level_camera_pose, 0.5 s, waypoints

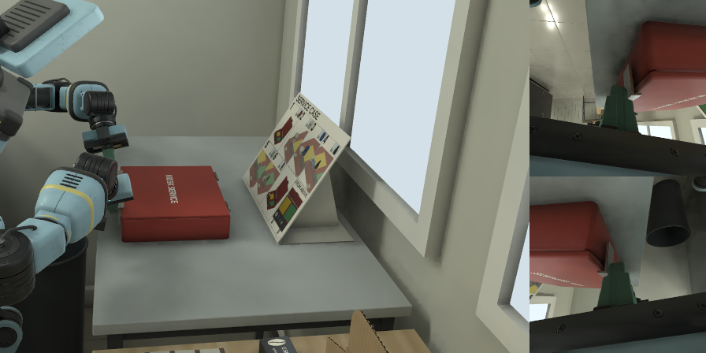R -306 624 1375, 0 69 73, -95 22 -21, 0. L -357 624 1600, 31 69 -66, 95 -23 21, 0. Base. Camera 1533, 3 36 93, 100 -7 0
R423656594500569573405522479000 L411656650531569434595477521000 B500500500

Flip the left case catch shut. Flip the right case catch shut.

R424656594500569573405522479002 L412655650531569434595477521004
